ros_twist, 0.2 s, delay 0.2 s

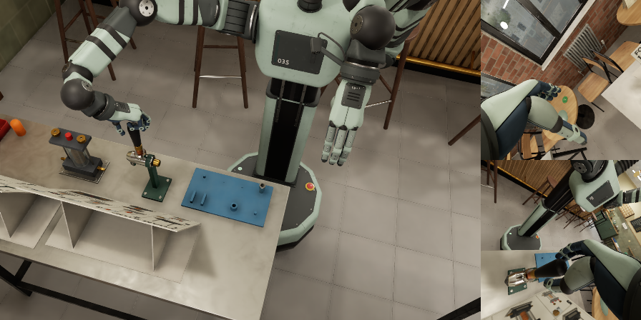R 463 -378 291, 2 0 -100, -64 77 -1, 41, tips 12 12 104, 20 66 105, 6 66 105, -8 34 55. L 552 112 552, 0 0 -100, -100 0 0, 81, tips 13 10 103, 18 -89 104, 3 -89 105, -11 -90 102. Base. Camera 1042 43 1126, -56 -12 -82, -27 96 4

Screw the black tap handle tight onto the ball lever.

right_twist: {linear: {x: 0.002, y: 0.008, z: 0.002}, angular: {x: 0.02, y: 0.00, z: 1.65}}
right_gripper: {position: 0.041}
right_thumb: {thumb_x: 0.000, thumb_y: 0.000, thumb_z: 0.000}
right_index: {index_x: 0.000, index_y: 0.000, index_z: 0.000}
right_middle: {middle_x: 0.000, middle_y: 0.000, middle_z: 0.000}
right_ring: {ring_x: 0.000, ring_y: 0.000, ring_z: 0.000}
left_twist: {linear: {x: 0.000, y: 0.002, z: 0.001}, angular: {x: 0.00, y: 0.00, z: 0.00}}
left_gripper: {position: 0.081}
left_thumb: {thumb_x: 0.000, thumb_y: 0.000, thumb_z: 0.000}
left_index: {index_x: 0.000, index_y: 0.000, index_z: 0.000}
left_middle: {middle_x: 0.000, middle_y: 0.000, middle_z: 0.000}
left_ring: {ring_x: 0.000, ring_y: 0.000, ring_z: 0.000}
cmd_vel: {linear: {x: 0.000, y: 0.000}, angular: {z: 0.00}}
